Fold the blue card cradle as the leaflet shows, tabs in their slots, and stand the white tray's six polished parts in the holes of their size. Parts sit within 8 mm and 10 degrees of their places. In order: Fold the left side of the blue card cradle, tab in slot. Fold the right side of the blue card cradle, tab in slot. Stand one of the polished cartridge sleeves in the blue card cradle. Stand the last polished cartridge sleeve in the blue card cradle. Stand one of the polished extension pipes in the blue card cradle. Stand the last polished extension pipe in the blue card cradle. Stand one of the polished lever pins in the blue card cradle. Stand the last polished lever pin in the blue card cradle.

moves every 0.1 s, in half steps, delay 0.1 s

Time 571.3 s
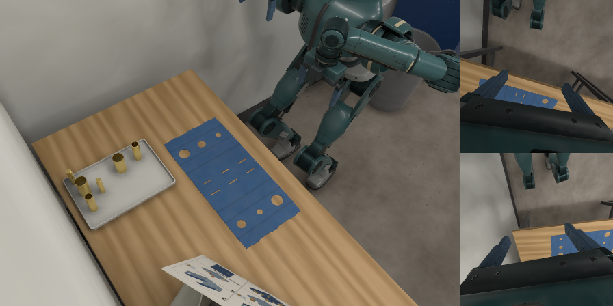C554 R523694525500600500568500426110e506654597 L567718462500600500568500427110e639675443

hold
B500501500
B499505499
B498511497
B497516495
B497521494
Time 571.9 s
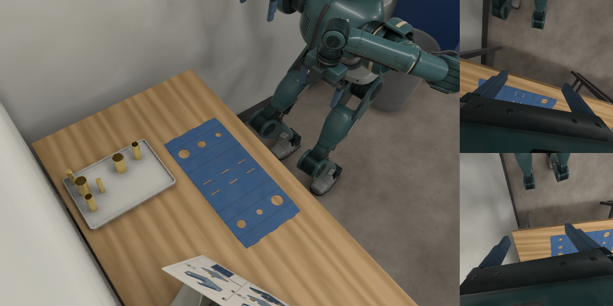C554 R525694524500600500567500426110e509654596 L569718460500600500568500427110e641675440

B496525494
B495529493
B495532492
B495535491
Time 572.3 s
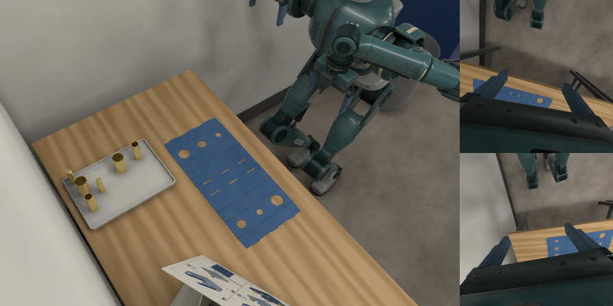C554 R533694518500600500566500425110e520654590 L576718454500600500566500425110e648675431

B495536490
B494537490
B494537490
B494536490
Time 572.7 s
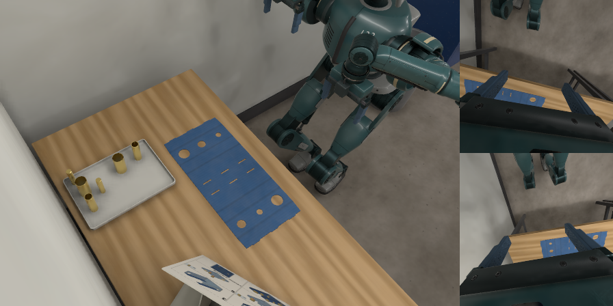C554 R544694510500600500564500423110e533654582 L585718445500600500564500423110e657675420

B495535490
B495533491
B495530492
B495526493
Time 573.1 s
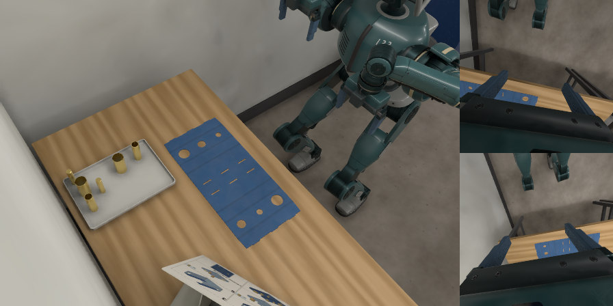C554 R555694503500600500561500421110e545654575 L594718436500600500562500421110e664675410

B496522494
B497518496
B498513497
B499508498
